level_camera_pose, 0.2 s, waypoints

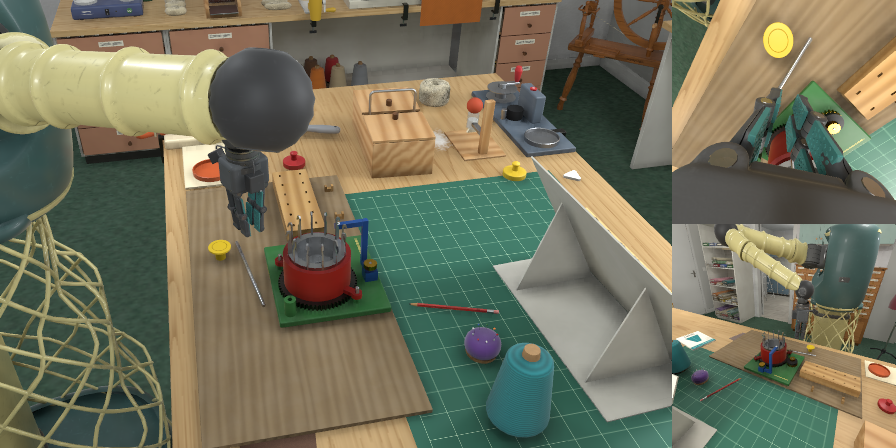R -171 784 1098, 0 100 -1, 80 1 60, 18. Base. Camera 919, 0 58 81, 100 0 0
R457696525500600499580501560018 B500500500

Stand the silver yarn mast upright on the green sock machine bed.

R457700524500600499587501550018
